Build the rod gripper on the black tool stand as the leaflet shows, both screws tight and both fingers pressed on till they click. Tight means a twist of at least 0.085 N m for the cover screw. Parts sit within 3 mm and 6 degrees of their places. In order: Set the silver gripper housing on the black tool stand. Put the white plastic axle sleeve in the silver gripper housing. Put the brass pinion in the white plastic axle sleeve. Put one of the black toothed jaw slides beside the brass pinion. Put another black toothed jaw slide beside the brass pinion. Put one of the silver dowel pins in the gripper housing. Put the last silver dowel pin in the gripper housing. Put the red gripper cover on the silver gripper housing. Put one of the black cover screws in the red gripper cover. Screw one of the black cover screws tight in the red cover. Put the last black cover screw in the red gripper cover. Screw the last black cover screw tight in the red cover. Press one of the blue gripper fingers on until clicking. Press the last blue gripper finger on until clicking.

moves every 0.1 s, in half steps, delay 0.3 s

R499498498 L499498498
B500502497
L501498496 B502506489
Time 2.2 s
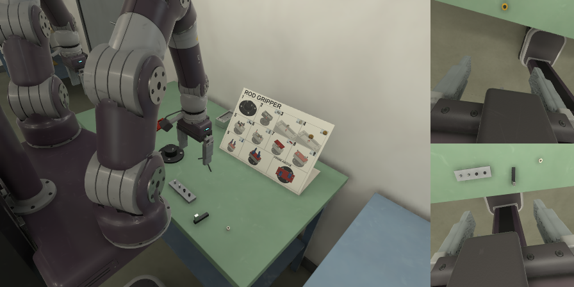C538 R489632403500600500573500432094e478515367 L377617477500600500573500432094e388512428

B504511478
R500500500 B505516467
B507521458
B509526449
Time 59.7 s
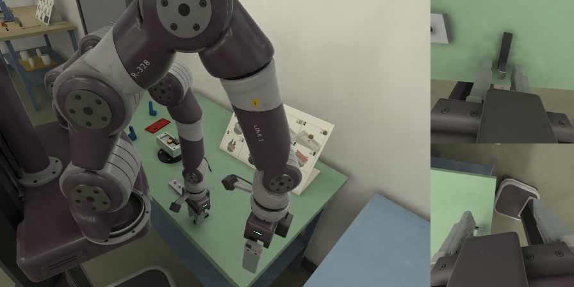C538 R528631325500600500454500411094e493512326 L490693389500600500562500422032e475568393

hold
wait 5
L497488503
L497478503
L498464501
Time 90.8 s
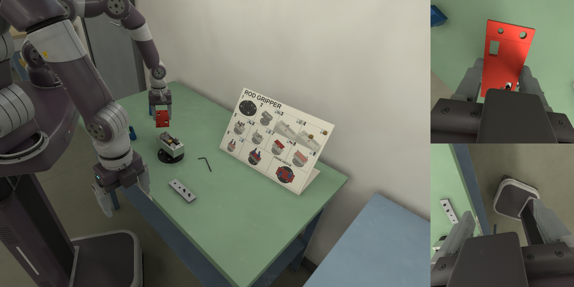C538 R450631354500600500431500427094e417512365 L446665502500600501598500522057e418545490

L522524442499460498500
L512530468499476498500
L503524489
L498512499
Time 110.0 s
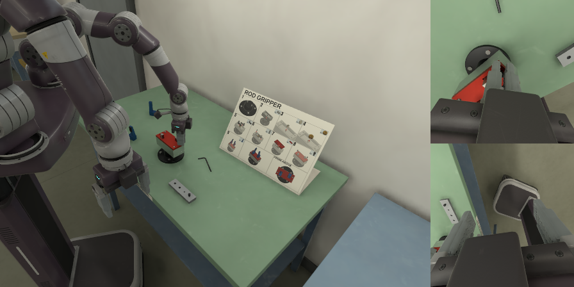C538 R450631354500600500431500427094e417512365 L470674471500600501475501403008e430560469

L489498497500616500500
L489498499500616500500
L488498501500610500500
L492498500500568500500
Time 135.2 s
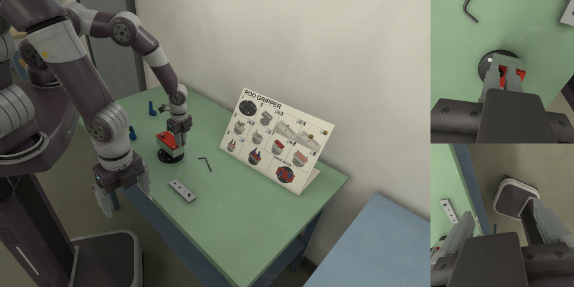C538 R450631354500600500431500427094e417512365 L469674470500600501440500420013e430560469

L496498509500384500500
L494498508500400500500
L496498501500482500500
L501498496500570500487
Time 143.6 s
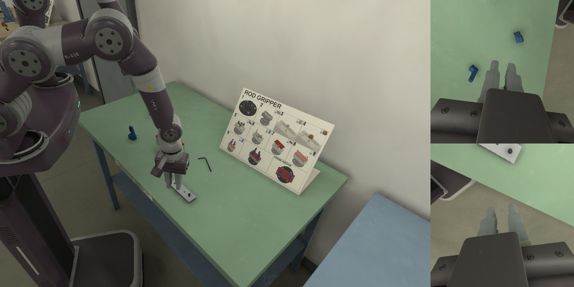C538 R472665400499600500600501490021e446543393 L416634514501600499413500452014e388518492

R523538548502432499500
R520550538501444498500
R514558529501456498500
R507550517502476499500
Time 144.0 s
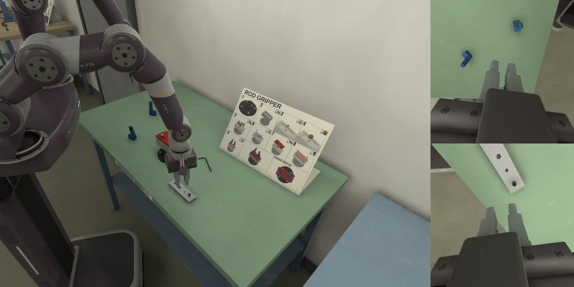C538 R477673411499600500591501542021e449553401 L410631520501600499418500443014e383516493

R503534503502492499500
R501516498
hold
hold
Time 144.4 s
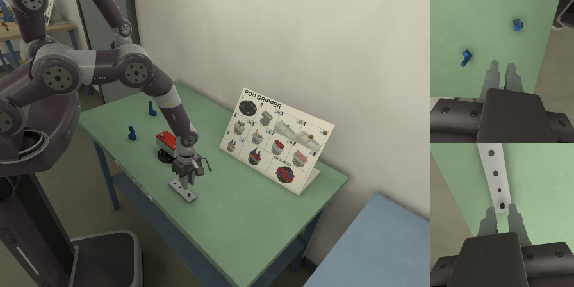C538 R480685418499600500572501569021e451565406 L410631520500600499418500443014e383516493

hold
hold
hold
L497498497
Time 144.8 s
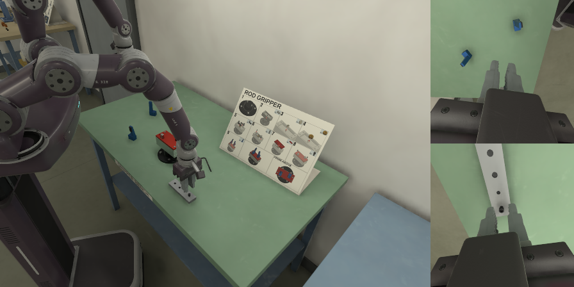C538 R481687418499600500572500570021e451567405 L410631520500600499418500443014e383516493

L498498494
hold
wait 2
R498506499499500498500
R497514497
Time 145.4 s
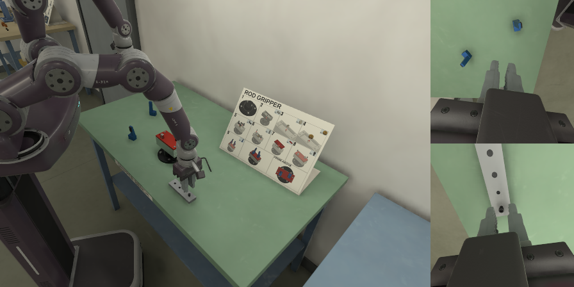C538 R481687417499600500572500570021e451567405 L410631520500600499418500443014e383516493

R498520494
R498526492
R497522495
R497514497
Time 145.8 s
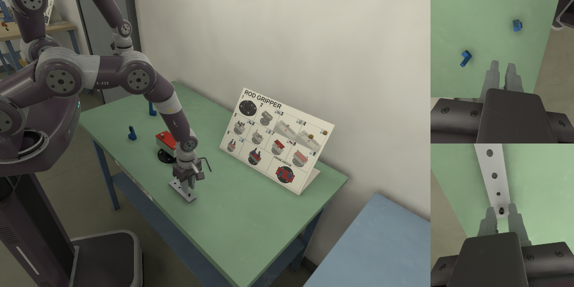C538 R480689417500600500572500570021e451568406 L410631520500600499418500443014e383516493

R499506498
hold
hold
R498498499499500498479
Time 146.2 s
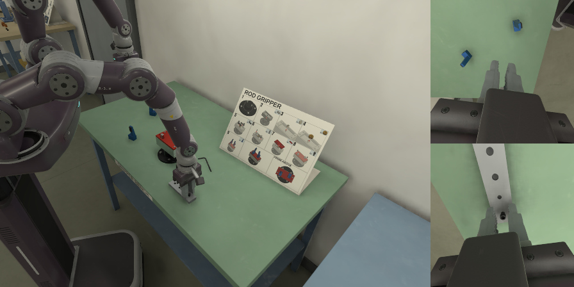C538 R480694416500600500572500570021e452573405 L410631520500600499418500443014e383516493

hold
R498498499500500500500
hold
hold
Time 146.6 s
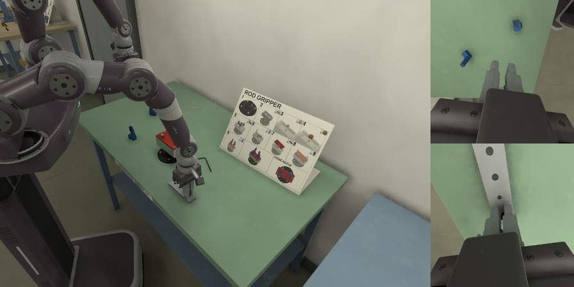C538 R480694416501600500572500570009e452573405 L410631520500600499418500443014e383516493

hold
R498488499
R498476499
R500456500
R498436499
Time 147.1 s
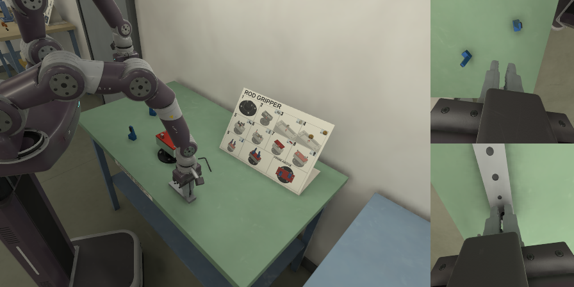C538 R480694416500600500572500570009e452573405 L410631520500600499418500443014e383516493

R498418499
R498408499
R498414499 L498498499
R498426499
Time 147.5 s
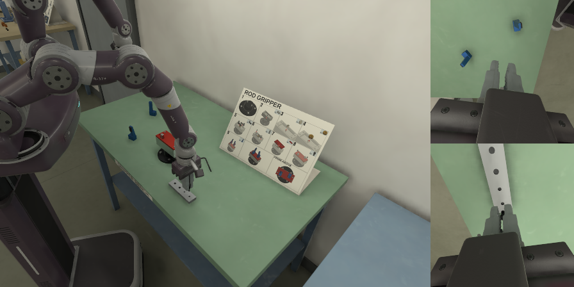C538 R480685417501600500572499570009e451564405 L410631520500600499418500443014e383516493

R499448498
R499468498
R499486498
R498494499
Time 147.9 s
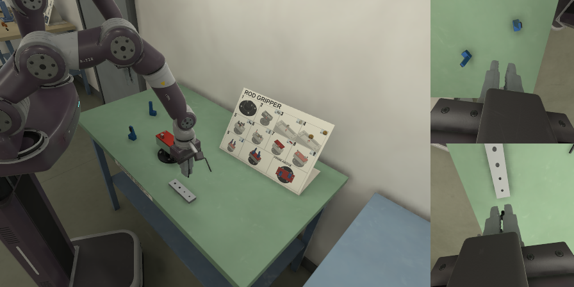C538 R480665417501600500572499570009e446549403 L410631520500600499418500443014e383516493

hold
hold
B500500501
B501500508
B503500521
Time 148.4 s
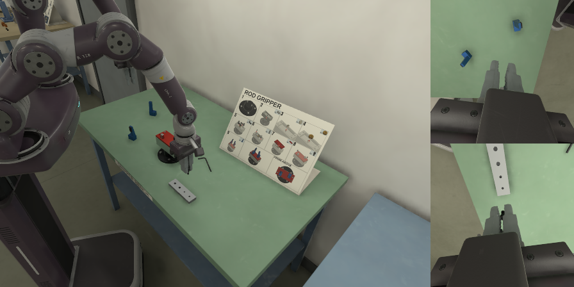C538 R480663417500600500572500570009e445546403 L410631520500600499418500443014e383516493

B505500535
B506501548
B508501559
B509501567
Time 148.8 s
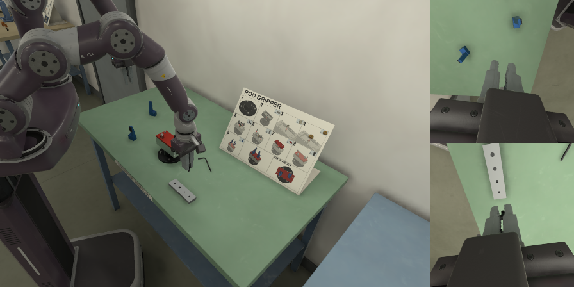C538 R481663422501600500569500573009e446546406 L406631522500600499420500440014e381516494

B509501571
B509501571
B509501569
B508501562
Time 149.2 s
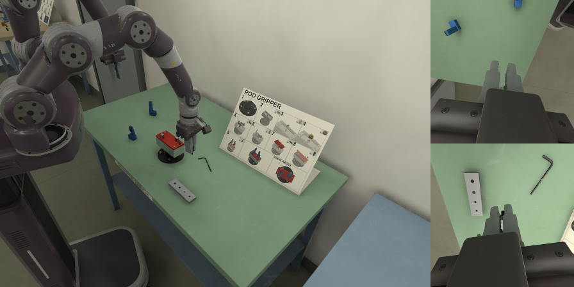C538 R481663447500600500554500584009e450546423 L390631531500600499433500426014e371516498

B507501553
B506501542
B504500529
B502500513
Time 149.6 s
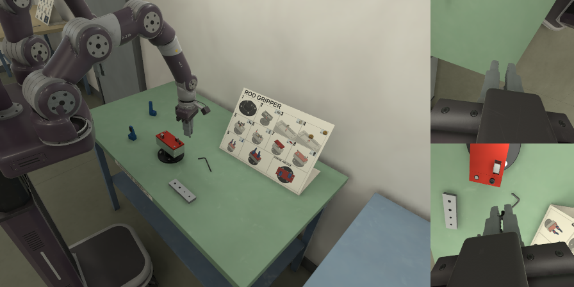C538 R477663473501600500536500593009e451546443 L370631538500600499449500414014e358516501

R501498496
hold
hold
hold
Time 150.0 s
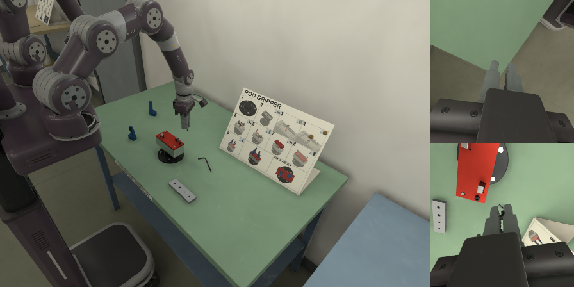C538 R474663482501600500530500595009e450546453 L363631539501600499455500411014e352516502

hold
R492498500500494500500
R484498500500484500500
R469496500500470500500
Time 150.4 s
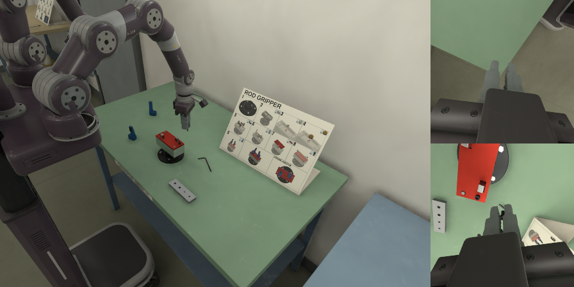C538 R474663482501600500530500595009e450546453 L363631539500600499455500411014e352516502

R455496502500458500500
R445496504500448500500
R441496505501444502500
R439496506501442502500
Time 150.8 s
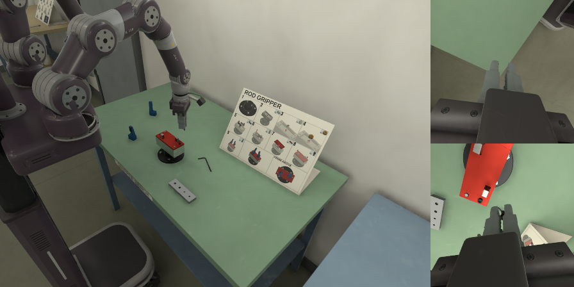C538 R469662482501600500513500599009e448545453 L363631539500600499455500411014e352516502

R439496504501440502500
R439494504501440502500
R441498503501444502500
R449516503501452502500
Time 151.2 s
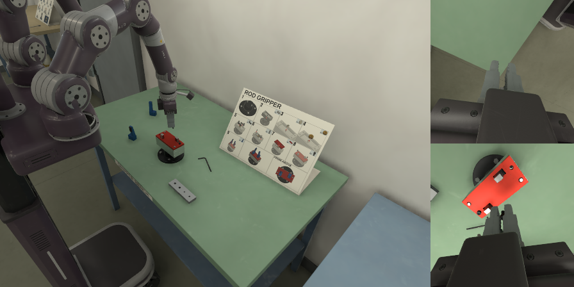C538 R456662484501600500471500596009e441542456 L363631539500600499455500411014e352516502

R460534504501462502500
R478538502500478500500
R493530498502492499500
R499514496
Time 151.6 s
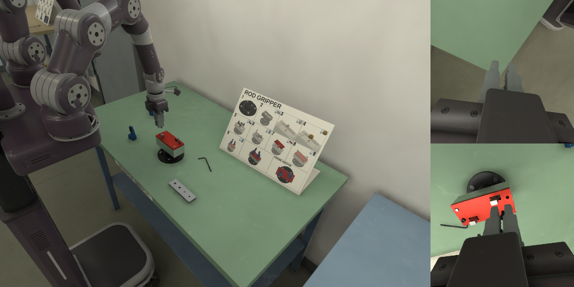C538 R444664485500600500436500577009e433542459 L363631539500600499455500411014e352516502

hold
R499498498
hold
R499500498
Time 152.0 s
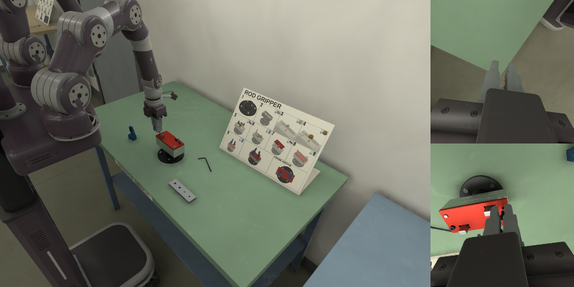C538 R443670485500600500431500572009e432547462 L363631539500600499455500411014e352516502

R500506500
R501510502
R500510500
R499510498
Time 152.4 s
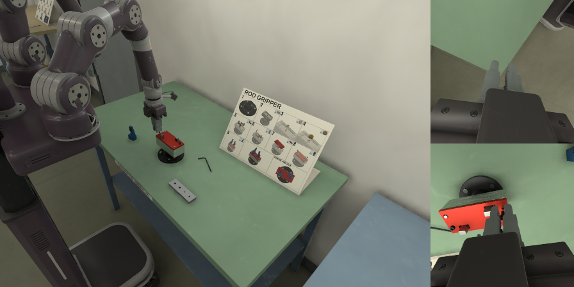C538 R443670485500600501431500572009e432547462 L363631539500600499455500411014e352516502

R501510498
R501510498
hold
R499502498
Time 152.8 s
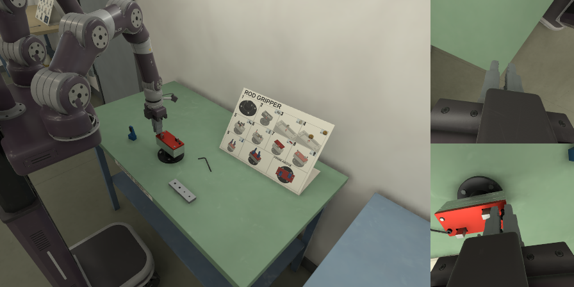C538 R443673486500600500431500572009e433549463 L363631539500600499455500411014e352516502

hold
hold
R499502496
R499504496
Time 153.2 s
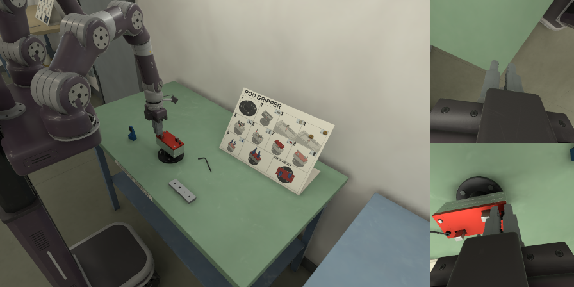C538 R443674486500600500431500572009e433551463 L363631539500600499455500411014e352516502

R499504498
R500502500500508500500
R499500502500548500500
R497500505500592500500
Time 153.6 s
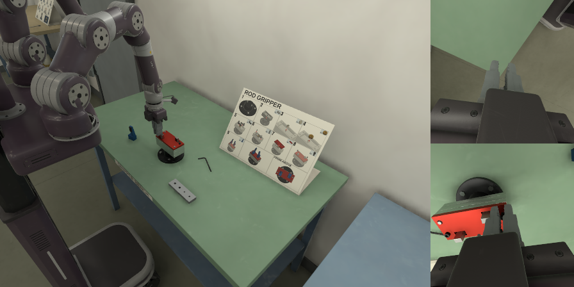C538 R443675486500600501431500572009e433551463 L363631539500600499455500411014e352516502

R498500507500612500500
R500500506500616500500
R502500506500616500500
R502500506500616500500
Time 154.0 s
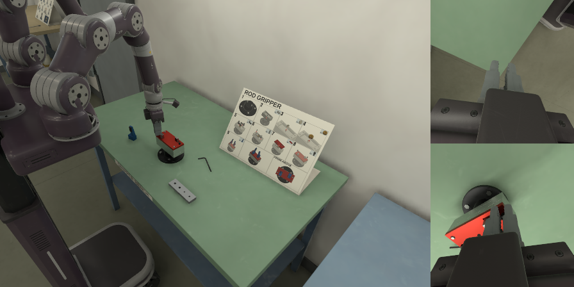C538 R442675486500600500471500596009e433552464 L363631539500600499455500411014e352516502

R503500505499616498500
R505500505499618498500
R507500502500616500500
R509500502502616499500
